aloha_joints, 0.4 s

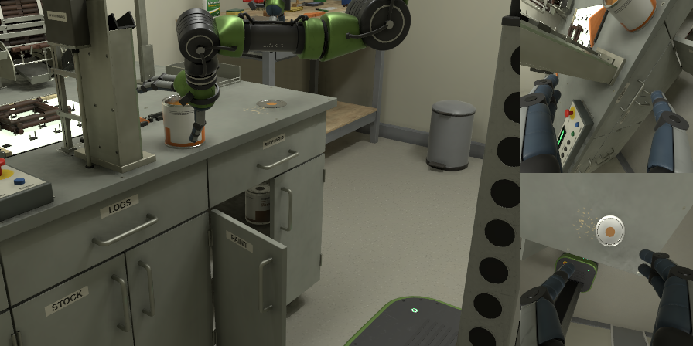R joints -1 48 34 36 -99 66, 691 -143 998, 0 -1 -100, 44 -90 1, 92, tips 0 -55 146, 12 54 147, -12 54 147. L joints 52 5 89 24 -99 -40, 482 496 964, 82 -12 -56, -57 -36 -74, 126, tips 0 75 145, 12 -74 147, -12 -74 147. Torso joints 785. Camera -420 1313 1310, 58 -72 -38, -78 -63 0
[0.904, 0.089, 1.553, 0.424, -1.724, -0.692, 1.00, 0.000, 0.075, 0.145, 0.012, -0.074, 0.147, -0.012, -0.074, 0.147, -0.024, 0.840, 0.599, 0.628, -1.736, 1.152, 0.73, 0.000, -0.055, 0.146, 0.012, 0.054, 0.147, -0.012, 0.054, 0.147, 0.785]

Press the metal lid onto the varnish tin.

[0.766, -0.063, 1.576, 0.910, -1.519, -0.388, 1.00, 0.000, 0.075, 0.145, 0.012, -0.074, 0.147, -0.012, -0.074, 0.147, -0.008, 0.735, 0.773, 0.696, -1.535, 1.517, 0.73, 0.000, -0.055, 0.145, 0.012, 0.054, 0.146, -0.012, 0.054, 0.146, 0.785]
